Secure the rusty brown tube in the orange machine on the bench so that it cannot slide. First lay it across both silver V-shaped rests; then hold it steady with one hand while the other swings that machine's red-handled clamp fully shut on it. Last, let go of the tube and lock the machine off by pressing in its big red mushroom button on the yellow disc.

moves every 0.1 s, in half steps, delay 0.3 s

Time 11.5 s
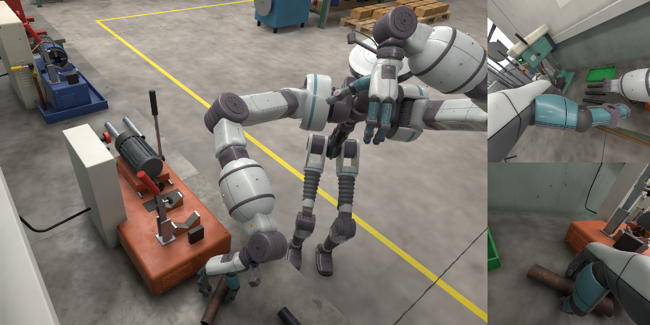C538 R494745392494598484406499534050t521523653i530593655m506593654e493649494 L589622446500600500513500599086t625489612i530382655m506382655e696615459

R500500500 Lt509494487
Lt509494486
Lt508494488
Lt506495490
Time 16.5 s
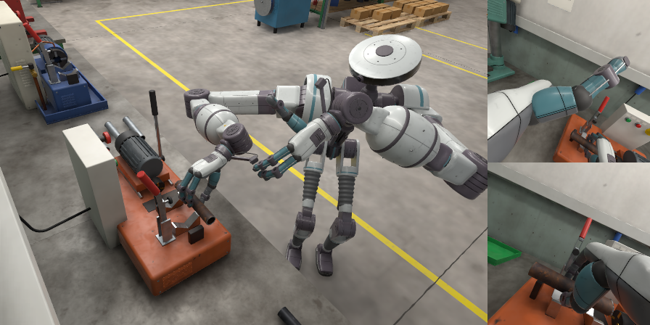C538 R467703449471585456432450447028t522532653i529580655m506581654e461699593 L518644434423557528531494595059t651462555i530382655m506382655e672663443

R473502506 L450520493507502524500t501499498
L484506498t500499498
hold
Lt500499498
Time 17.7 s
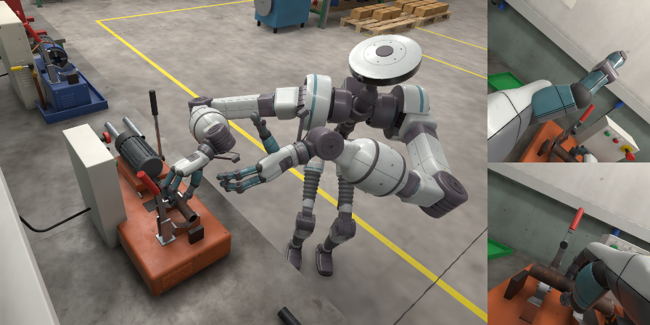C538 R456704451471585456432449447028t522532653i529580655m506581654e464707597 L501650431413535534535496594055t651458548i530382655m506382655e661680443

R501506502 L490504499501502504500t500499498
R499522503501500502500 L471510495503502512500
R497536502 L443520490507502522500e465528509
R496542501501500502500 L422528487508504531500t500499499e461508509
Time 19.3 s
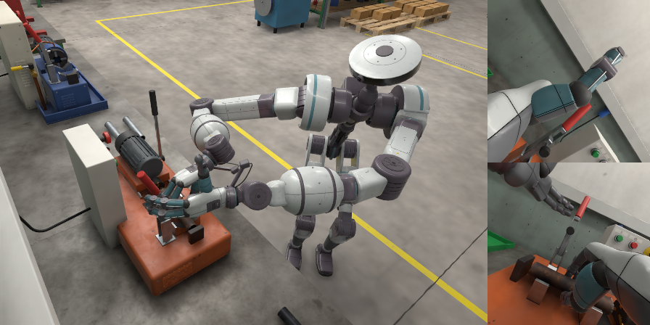C538 R455716451470585456433448447028t521534653i530582655m506582654e465710600 L453669424409500542542500591053t651456545i530382655m506382655e621676458

hold
R501508502
L500500500
L498500504
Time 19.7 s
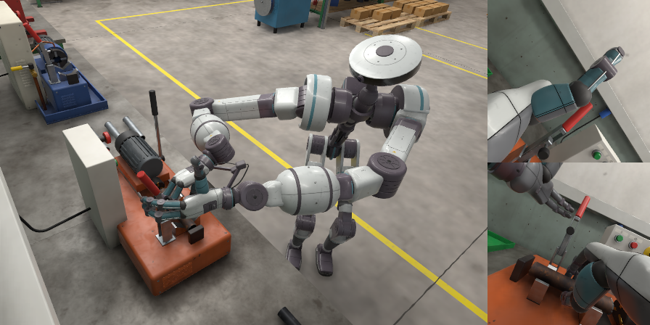C538 R455716451470585456432449447028t521534653i530582655m506582654e465710600 L452669424409500541541500591053t651456545i530382655m506382655e620676459

R500506500 L484500520
L474498536
R498506501 L474494551499502498500
L489490555501504497500
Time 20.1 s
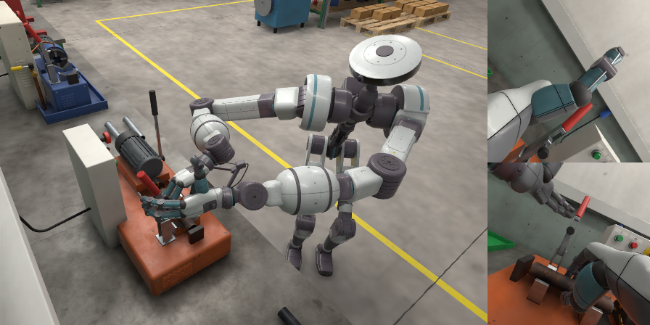C538 R455716451470585456432449447028t521533653i530582655m506582654e465710600 L451669426409500541541500591053t651456545i530382655m506382655e619678460

R500506500 L524478554500510493500
L555470550498516489500
R502506499 L571472549497520488500i501505500
L573484545498520487500i501505500
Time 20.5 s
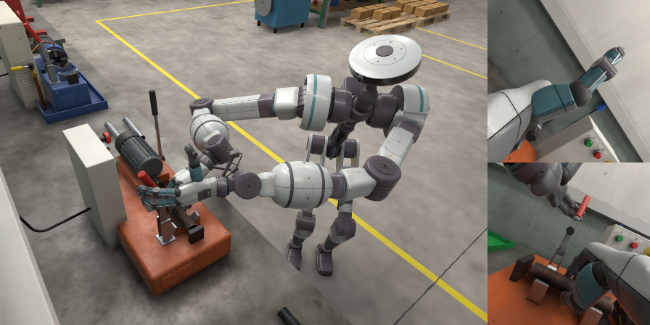C538 R455716451470585456432449447028t521533653i530581655m506582654e465710599 L450667436410503544544499590054t651456545i529380654m506382655e620679459

R498506501 L574494543499522484500i501504500e564316503
L575504541499522484500i500500501e551310524
L581518547500522481500i500498500e553340525
L581526543500518481500i499497500e552388521
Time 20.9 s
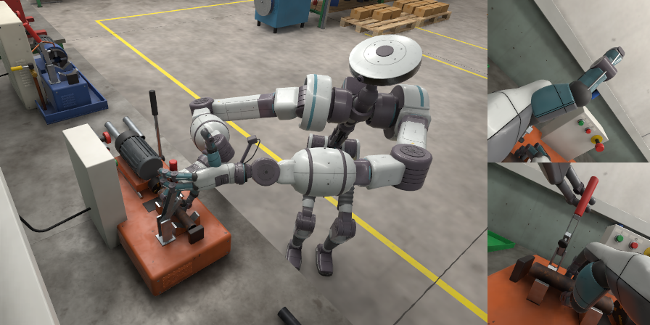C538 R455716451470585456432449447028t521533653i530581655m506582654e465710600 L464662447417510555555496583051t651456545i530385655m506382655e635655453

R502506499 L567546544497512481500e542428513
L558558541495508482500
R500506500 L549566537497506485500
L540566528497504488500
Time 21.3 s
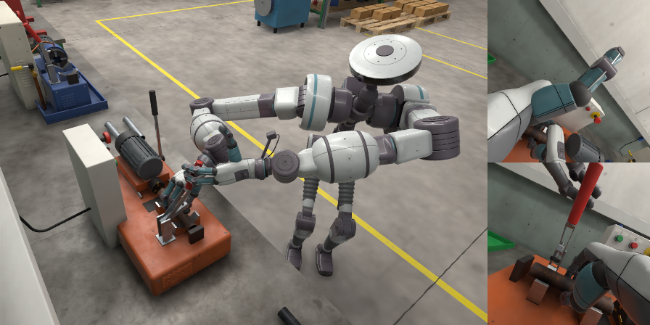C538 R455716451470585456432449447028t521533653i530581655m506581654e465710600 L481668457426520564563489577053t651456545i530382655m506382655e648633455

L528554520499502491500
L516540513499502496500
L508532509
L508528504
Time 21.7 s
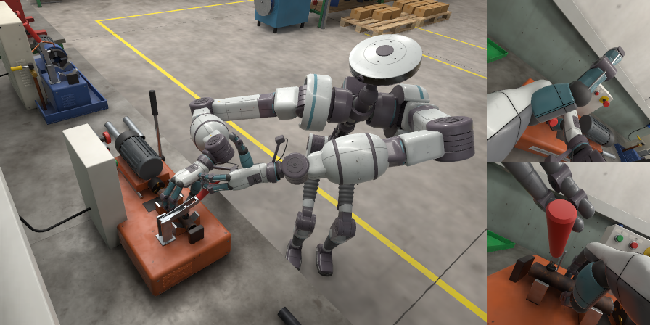C538 R455716451470585456432449447028t521533653i530581655m506581654e465710600 L490681464429527565564485576053t651456545i530382655m506382655e654636452

L508532504m497501500
L506536506m494504500
L506542506m494507501
L509546506m494511501
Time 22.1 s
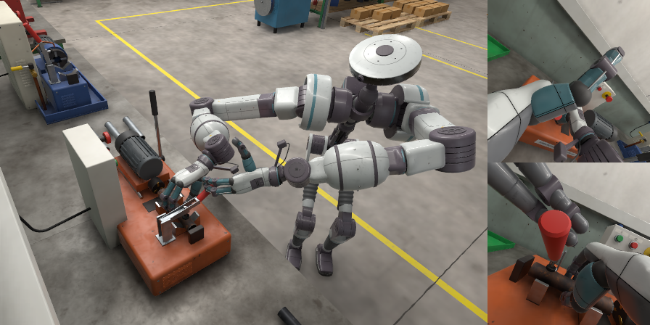C538 R455716451470585456433449447028t521533653i530581655m506581654e465710600 L492686465429527565565487575055t651456545i530382655m512379654e657643449

L506544506m493512501
Lm493513501
Lm493513501
Li497500500
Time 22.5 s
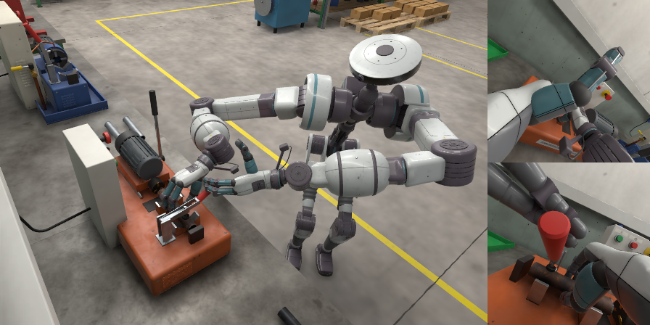C538 R455716451470585456433449447028t521533653i530581655m506582654e465710600 L493688466429528565565492575056t651456545i532382655m518376654e659653446

R499500498500500500500 Lm492513501
Lm492513501
Lm492513501
Lm492513501
R499500498
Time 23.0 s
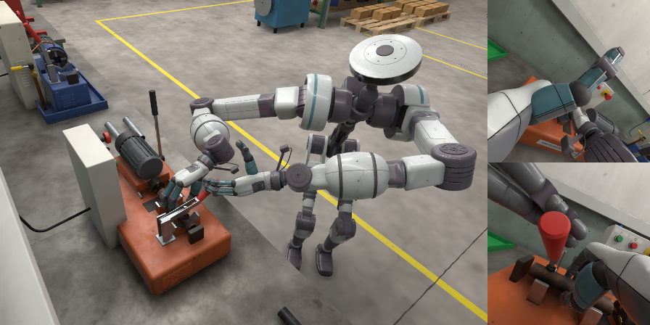C538 R455715451470585456433448447028t521532653i530581655m506581654e465710600 L493689466429527565565492575055t651456545i534383655m521377653e660654446

Lm492513501
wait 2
Rt503524493m500490496
R499502498t502514497i500490497m500495498 L502532503
Rt500501500i500499500m500499500 L503538505
Rt500499500i500501500m500501500 L503546505m492513501
L503552505
Rt500500499i500501500m500501500 L503552505
Rt500499500 Li493501500
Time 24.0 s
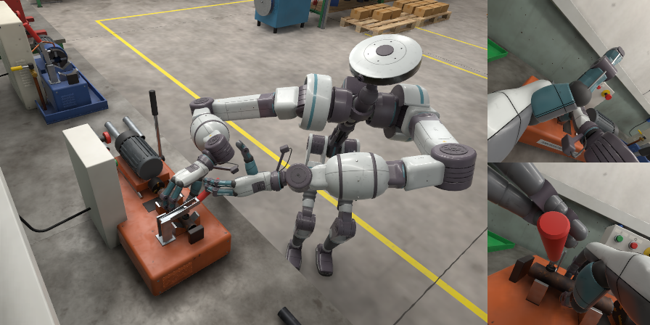C538 R455715451470585456433448447030t521531654i530582655m506582655e465710599 L493690466429527565566493575056t651456545i535382655m522376653e660656445

Rt500496500i500504500m500504500 Li493501500
Ri500506499m500505499
Rt500498500i500504499m500504500 Lm489515502
Rt500501500 Li496498499
